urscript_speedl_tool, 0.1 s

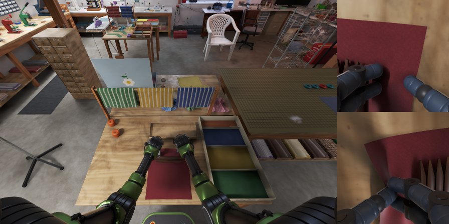R 78 903 440, 0 100 -3, 0 -3 -100, 0, tips 0 -4 146, 12 3 147, -12 2 147. L -74 923 441, 0 100 -2, 0 2 100, 24, tips 0 21 146, 12 -20 147, -12 -20 147. Base. Head 0 48. Camera 941, 0 74 67, 100 0 0

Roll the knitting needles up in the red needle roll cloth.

speedl(in_tool([0.000, 0.000, 0.000, 0.00, 0.00, 0.00]), a=5) # right
rq_move(255) # right
set_thumb([0.000, 0.000, 0.000]) # right
set_index([0.000, 0.000, 0.000]) # right
set_middle([0.000, 0.000, 0.000]) # right
speedl(in_tool([0.000, 0.000, 0.000, 0.00, 0.00, 0.00]), a=5) # left
rq_move(227) # left
set_thumb([0.000, -0.014, 0.002]) # left
set_index([0.000, 0.000, 0.000]) # left
set_middle([0.000, 0.000, 0.000]) # left
set_base([0.000, 0.000, 0.00])
set_head([0.00, 0.00])
